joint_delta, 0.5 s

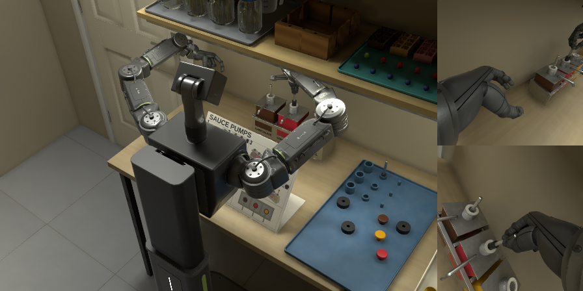R joints 107 21 -99 84 77 -60 43, 620 -6 259, 8 -4 -100, 90 43 5, 0, tips 14 35 104, 21 43 105, 6 46 105, -9 35 50, -18 34 45. L joints 98 66 -98 67 139 -63 -11, 580 359 243, -16 -62 -76, -97 26 0, 49, tips 13 -8 104, 20 -70 106, 5 -70 106, -8 -34 55, -18 -33 50. Torso joints 736. Base. Camera -767 -805 1391, 56 50 -66, 62 -78 -6

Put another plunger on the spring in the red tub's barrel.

R492500496504490506507500t500505498i498497499m500496498r500500500l500500500 L500500500500500500500499t500501500i500500500m500500500l500500500 B500500500
